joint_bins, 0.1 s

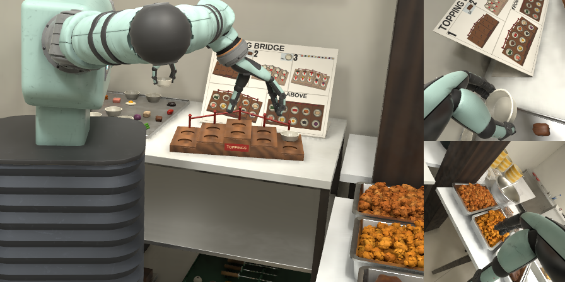R joints 82 84 -67 141 -143 92 -126, 389 -210 284, 0 0 -100, 100 0 0, 81, tips 13 -10 103, 18 89 104, 3 89 105. L joints -18 27 57 123 77 -110 36, 213 586 142, 0 0 -100, -84 -54 0, 46, tips 13 -9 104, 18 -68 105, 3 -68 105. Torso joints 325. Base. Camera 188 -1416 641, 9 94 -33, 100 -8 4

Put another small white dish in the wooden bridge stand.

128 128 128 128 128 128 128 255 128 128 128 128 128 128 128 128 128 133 129 118 132 123 124 139 101 128 128 128 128 128 128 128 128 128 128 128 128 128
